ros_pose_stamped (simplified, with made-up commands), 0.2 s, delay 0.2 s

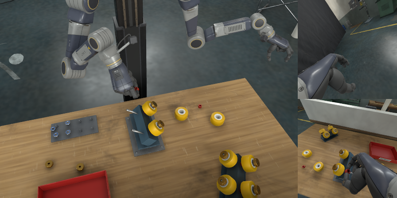R 398 -74 195, -12 47 -88, 98 -9 -18, 4, tips 18 33 106, 19 59 108, 6 44 65, -10 41 58, -21 41 52. L 266 698 80, 19 16 -97, -49 -84 -23, 62, tips 15 -8 124, 24 -85 125, 6 -85 125, -10 -40 67, -21 -39 59. Base. Camera 1009 -188 870, -63 16 -76, 26 97 0
right_pose: {position: {x: 0.3984, y: -0.0744, z: 0.1947}, orientation: {x: -0.730, y: -0.637, z: -0.113, w: 0.221}}
right_gripper: {position: 0.0039}
right_thumb: {thumb_x: 0.0179, thumb_y: 0.0328, thumb_z: 0.1063}
right_index: {index_x: 0.0186, index_y: 0.0590, index_z: 0.1083}
right_middle: {middle_x: 0.0064, middle_y: 0.0444, middle_z: 0.0646}
right_ring: {ring_x: -0.0099, ring_y: 0.0415, ring_z: 0.0576}
right_little: {little_x: -0.0214, little_y: 0.0408, little_z: 0.0524}
left_pose: {position: {x: 0.2659, y: 0.6984, z: 0.0803}, orientation: {x: -0.956, y: 0.265, z: -0.069, w: 0.103}}
left_gripper: {position: 0.0616}
left_thumb: {thumb_x: 0.0149, thumb_y: -0.0083, thumb_z: 0.1242}
left_index: {index_x: 0.0237, index_y: -0.0847, index_z: 0.1251}
left_middle: {middle_x: 0.0062, middle_y: -0.0850, middle_z: 0.1248}
left_ring: {ring_x: -0.0096, ring_y: -0.0398, ring_z: 0.0665}
left_little: {little_x: -0.0210, little_y: -0.0394, little_z: 0.0593}
base: {forward: 0.0000, left: 0.0000, turn_left: 0.000}

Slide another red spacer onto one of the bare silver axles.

right_pose: {position: {x: 0.4119, y: -0.1192, z: 0.1829}, orientation: {x: -0.793, y: -0.528, z: -0.134, w: 0.271}}
right_gripper: {position: 0.0000}
right_thumb: {thumb_x: 0.0182, thumb_y: 0.0359, thumb_z: 0.1047}
right_index: {index_x: 0.0193, index_y: 0.0540, index_z: 0.1060}
right_middle: {middle_x: 0.0063, middle_y: 0.0446, middle_z: 0.0653}
right_ring: {ring_x: -0.0104, ring_y: 0.0410, ring_z: 0.0582}
right_little: {little_x: -0.0210, little_y: 0.0408, little_z: 0.0524}
left_pose: {position: {x: 0.2657, y: 0.6983, z: 0.0804}, orientation: {x: -0.956, y: 0.265, z: -0.069, w: 0.103}}
left_gripper: {position: 0.0620}
left_thumb: {thumb_x: 0.0149, thumb_y: -0.0088, thumb_z: 0.1242}
left_index: {index_x: 0.0237, index_y: -0.0841, index_z: 0.1251}
left_middle: {middle_x: 0.0061, middle_y: -0.0852, middle_z: 0.1248}
left_ring: {ring_x: -0.0097, ring_y: -0.0403, ring_z: 0.0661}
left_little: {little_x: -0.0209, little_y: -0.0393, little_z: 0.0593}
